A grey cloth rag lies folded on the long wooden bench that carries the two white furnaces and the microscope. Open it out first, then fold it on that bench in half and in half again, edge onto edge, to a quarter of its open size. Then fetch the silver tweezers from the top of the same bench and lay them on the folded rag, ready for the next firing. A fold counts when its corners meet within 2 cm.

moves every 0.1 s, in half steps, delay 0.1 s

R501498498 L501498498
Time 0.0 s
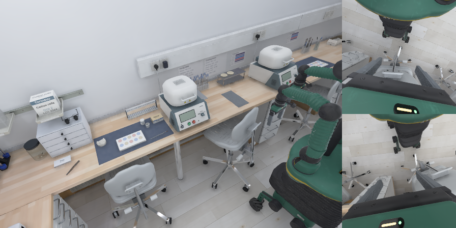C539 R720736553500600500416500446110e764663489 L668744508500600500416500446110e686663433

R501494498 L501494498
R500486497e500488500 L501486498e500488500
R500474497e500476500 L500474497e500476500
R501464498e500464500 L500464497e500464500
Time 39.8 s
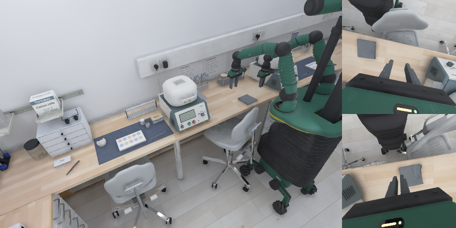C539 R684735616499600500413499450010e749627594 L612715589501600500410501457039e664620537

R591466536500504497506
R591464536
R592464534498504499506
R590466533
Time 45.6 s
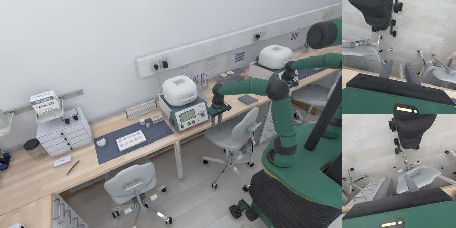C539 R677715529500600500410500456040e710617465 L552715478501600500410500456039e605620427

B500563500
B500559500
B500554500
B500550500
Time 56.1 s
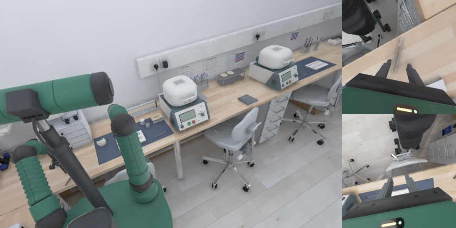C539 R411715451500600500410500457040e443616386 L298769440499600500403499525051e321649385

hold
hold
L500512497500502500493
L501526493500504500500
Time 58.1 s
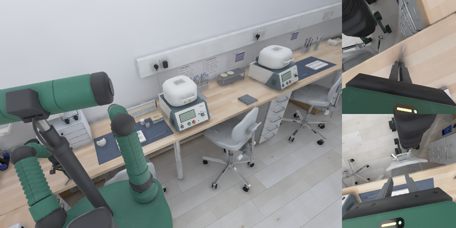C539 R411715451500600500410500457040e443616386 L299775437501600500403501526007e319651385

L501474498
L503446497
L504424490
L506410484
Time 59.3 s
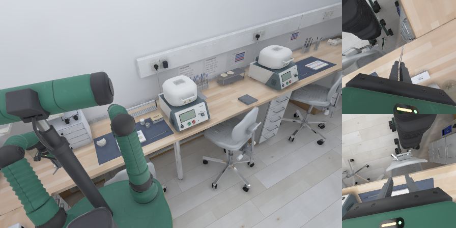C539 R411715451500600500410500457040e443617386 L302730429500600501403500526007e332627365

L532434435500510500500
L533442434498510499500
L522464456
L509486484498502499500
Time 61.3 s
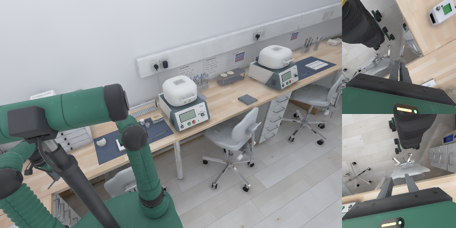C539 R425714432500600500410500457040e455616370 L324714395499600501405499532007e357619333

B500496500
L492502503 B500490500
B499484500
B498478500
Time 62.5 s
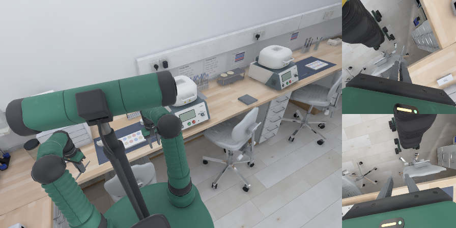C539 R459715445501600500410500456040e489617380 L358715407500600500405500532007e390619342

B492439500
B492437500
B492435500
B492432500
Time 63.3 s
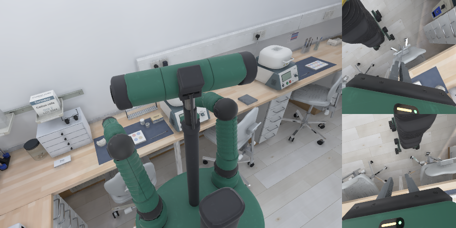C539 R516715464500600500410500456040e545617398 L415715426500600500405500532007e446619360

B491430500
B491430500
B491431500
B491432500
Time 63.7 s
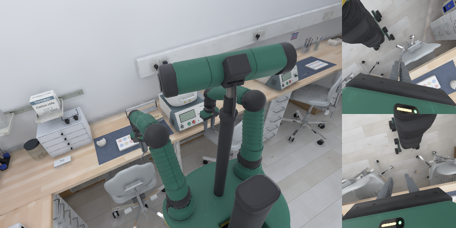C539 R546715474500600500410500456040e575617408 L445715436500600500405500532007e476619370

B491434500
B492436500
B492439500
B493442500
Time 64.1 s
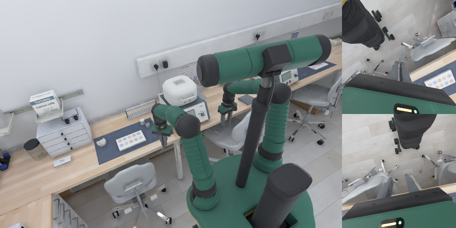C539 R575715483500600500410500456040e604617417 L474715445500600500405500532007e505619380

B493446500
B493450500
B494453500
B495457500
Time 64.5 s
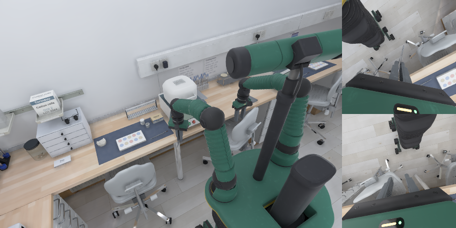C539 R598715490500600500410500457040e628617425 L497715453500600500405500532007e529619387

B495462500
B496468500
B496472500
B497477500
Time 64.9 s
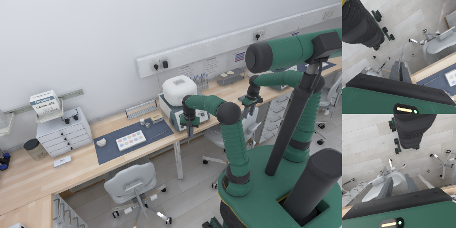C539 R614715496500600500410500457040e644617430 L513715458500600500405500532007e545619393

B498483500
B499489500
B499494500
B499497500
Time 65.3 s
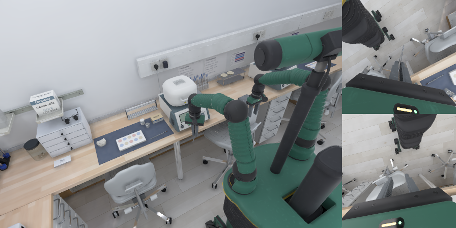C539 R620715498500600500410500456040e652617433 L519715460500600500405500532007e553619395

B500494500
B500488500
B500481500
B500475500
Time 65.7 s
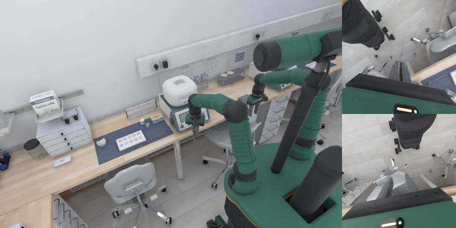C539 R622715498501600500410501456040e655617434 L521715461501600500405501532007e556619397

B500469500
B500463500
B500457500
B500452500
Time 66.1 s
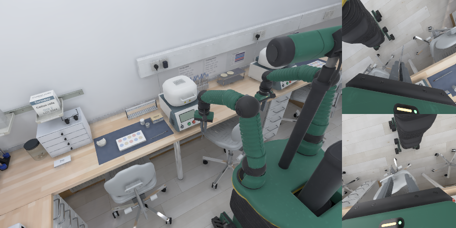C539 R637715505500600500410500457040e668617440 L536715468500600500405500532007e569619402

B500448500
B500444500
B500440500
B500436500
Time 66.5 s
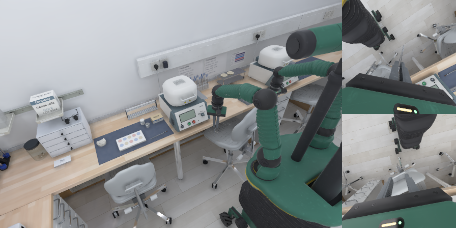C539 R659715516500600500410500457040e688617450 L557715478500600500405500532007e590619412

B500434500
B500432500
B500430500
B500429500
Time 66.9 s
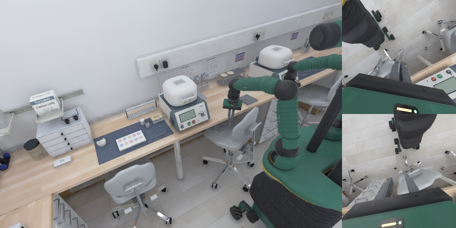C539 R686715529500600500410500457040e715617463 L585715491500600500405500532007e616619425

B500430500
B500430500
B500431500
B500433500
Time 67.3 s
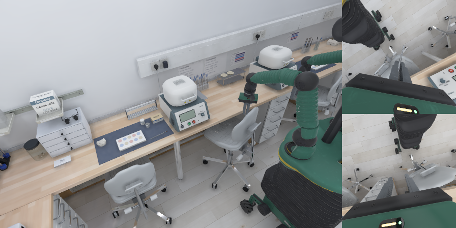C539 R715715543500600500410500456040e744617476 L614715505500600500405500532007e645619439

B500436499
B500438500
B500441500
B500446500
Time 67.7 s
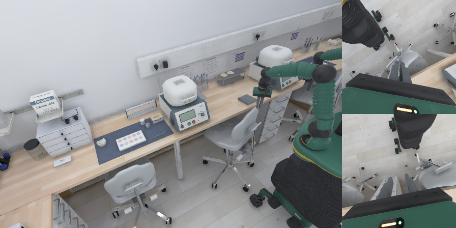C539 R741715555500600500410500456040e770617489 L640715518500600500405500532007e671619451

B500451500
B500455500
B500460500
B500466500
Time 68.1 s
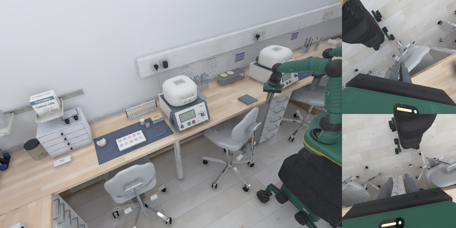C539 R761715564500600500410500457040e791617499 L660715527500600500405500532007e692619461

B500473500
B500479500
B500485500
B500491500
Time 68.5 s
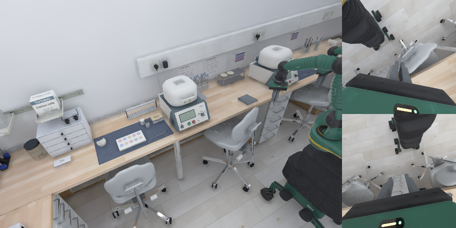C539 R771715569500600500410500457040e802617504 L670715532500600500405500532007e703619467

B502497500
B512499500
B527498500
B540496500
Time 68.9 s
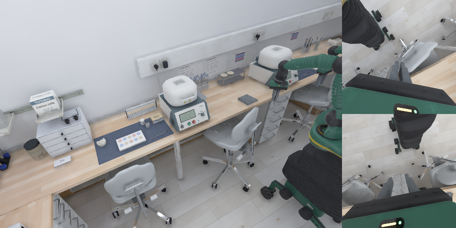C539 R771714572500600500410500456040e804617507 L670714534500600501405500532007e704619470

B549495500
B554495501
B553495501
B546496500
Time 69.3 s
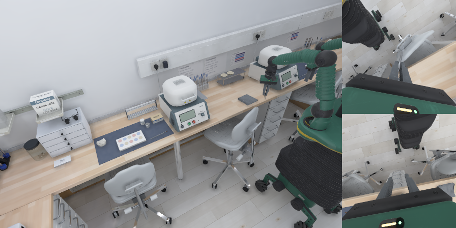C539 R763715595500600499410500456040e797617527 L662715557500600500405500532007e697619489

B534497500
B520498500
hold
hold
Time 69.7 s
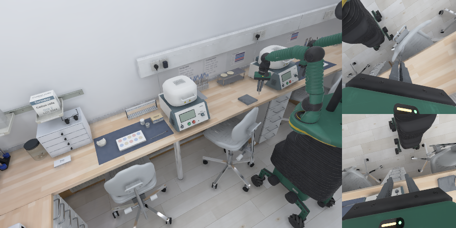C539 R758715607500600499410500456040e791616541 L657715570500600499405500532007e693619504

hold
hold
hold
hold
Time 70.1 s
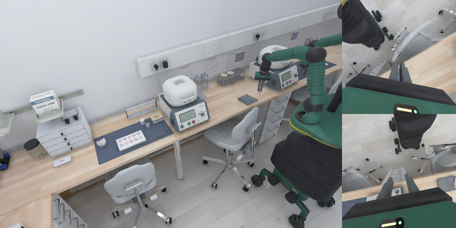C539 R759715606500600500410500456040e791616541 L657715568500600500405500532007e692619504

hold
hold
hold
hold
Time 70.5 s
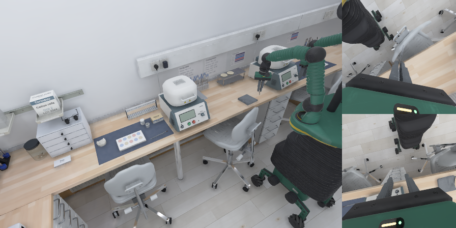C539 R759715606500600500410500456040e791617542 L658715568500600500405500532007e692619504

L502522534
L504544569
L506554585
L506554585
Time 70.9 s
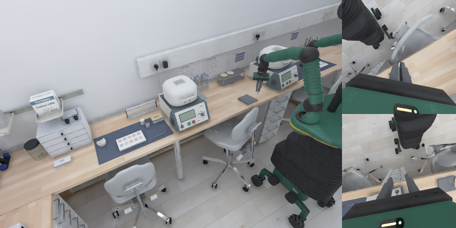C539 R759715606500600500410500456040e791617542 L658721578500600499405500532007e688621510

L506554582
L506552582
L506554579
L505558573
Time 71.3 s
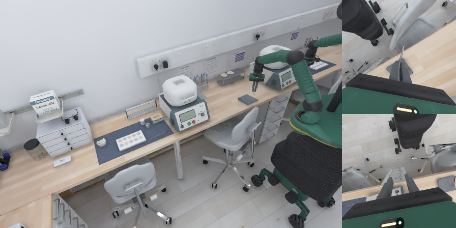C539 R759715606500600500410500456040e791617541 L659733596501600499405501532007e681631527

L503564566
L504570559
L505574552
L503576548
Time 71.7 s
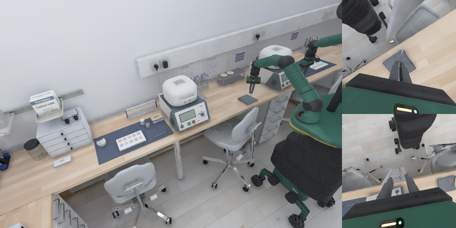C539 R759715606500600500410500456040e791616541 L660749610501600499405501532007e678645541

L502578547
L502572544
L503544527
hold
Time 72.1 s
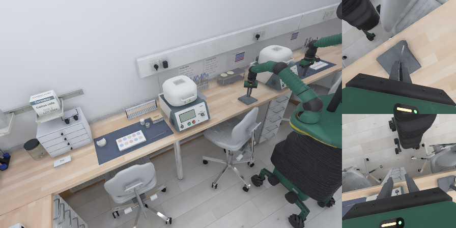C539 R759715606500600500410500456040e791616541 L660765620501600499405501532007e677661551

hold
L500496497
hold
L500502500
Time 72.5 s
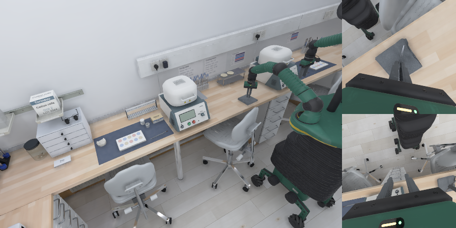C539 R759715606500600500410500456040e791616541 L660765620500600500405500532007e677662552

L503520500
L504536501
L503530500
L501514498
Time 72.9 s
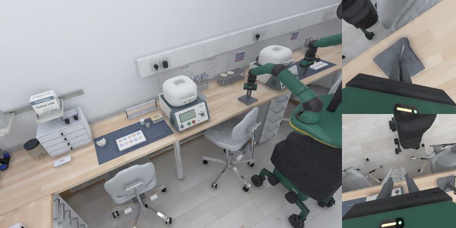C539 R759715606500600500410500456040e791616541 L661771621500600500405500532007e677665553

L500506497
L500506497
hold
hold
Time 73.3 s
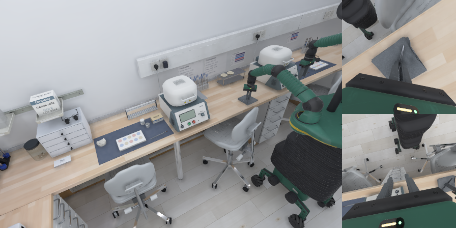C539 R759715606500600500410500456040e791616541 L661773621500600500405500532007e677667554

hold
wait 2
L501496498500500500521
hold
hold
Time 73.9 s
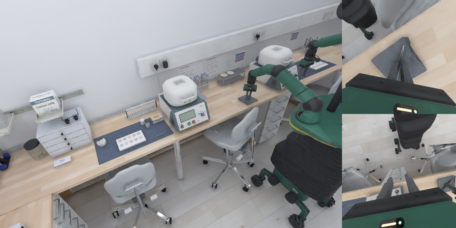C539 R759715606500600500410500456040e791616541 L661773621500600500405500532019e677667554

L500498497
L500478494
L498442493
L498412487500500500514
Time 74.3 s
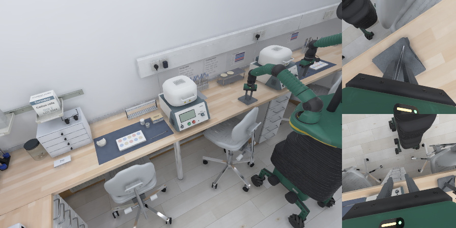C539 R759715606500600500410500456040e791616541 L661770620500600500405500532028e677666553

L496400480
L495396475500500500526
L494394471
L492392469498500499514
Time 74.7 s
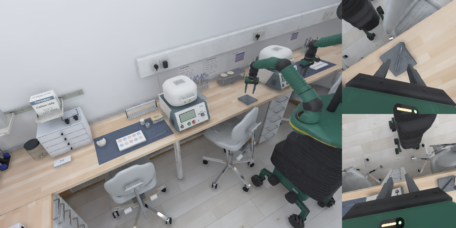C539 R759715606500600500410500456040e791616541 L659749617500600501405499532056e678653547

L491390468
L493414475
L499458486
L500488494
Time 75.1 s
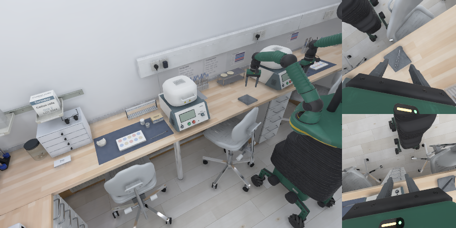C539 R759715606500600500410500456040e791616541 L658730611500600501405500532070e679642538

hold
hold
hold
hold
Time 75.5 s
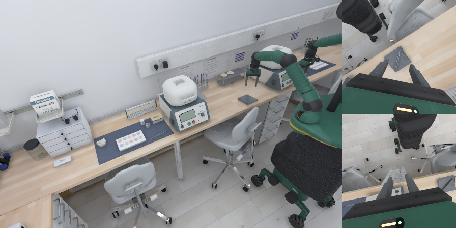C539 R759715606500600500410500456040e791617541 L657730611500600500405500532070e679642538

hold
L501498498
hold
hold
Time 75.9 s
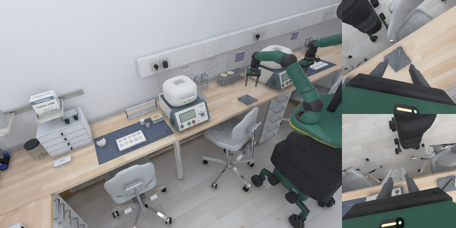C539 R759715606500600500410500456040e791616541 L657730611500600500405500532070e679642538

hold
hold
hold
hold
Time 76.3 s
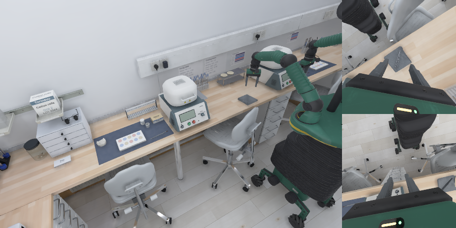C539 R759715606500600500410500456040e791616541 L657730611500600500405500532070e679642538

done
